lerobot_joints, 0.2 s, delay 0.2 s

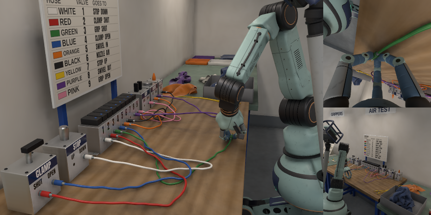R joints -52 3 124 -30 75 70, 231 145 19, -1 -54 -84, 100 -2 0, 5, tips 0 -18 145, 5 5 145, -5 4 145. Torso joints 73. Base. Camera 181 1199 461, 27 -91 -30, -96 -28 -1
{"j1.pos": -51.9, "j2.pos": 3.1, "j3.pos": 124.2, "j4.pos": -29.5, "j5.pos": 75.5, "j6.pos": 70.1, "grip.pos": 3, "thumb_x.pos": 0.0, "thumb_y.pos": -18.0, "thumb_z.pos": 144.6, "index_x.pos": 5.0, "index_y.pos": 4.9, "index_z.pos": 144.7, "middle_x.pos": -4.9, "middle_y.pos": 4.0, "middle_z.pos": 145.3, "t1.pos": 72.8, "forward.pos": 0.0, "left.pos": 0.0, "turn_left.pos": 0.0}

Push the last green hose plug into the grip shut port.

{"j1.pos": -41.4, "j2.pos": -7.2, "j3.pos": 134.6, "j4.pos": -36.3, "j5.pos": 70.0, "j6.pos": 59.8, "grip.pos": 22, "thumb_x.pos": 0.0, "thumb_y.pos": 8.9, "thumb_z.pos": 128.8, "index_x.pos": -26.0, "index_y.pos": -15.1, "index_z.pos": 113.8, "middle_x.pos": 27.1, "middle_y.pos": -16.0, "middle_z.pos": 113.3, "t1.pos": 72.8, "forward.pos": -0.1, "left.pos": 0.0, "turn_left.pos": 0.0}
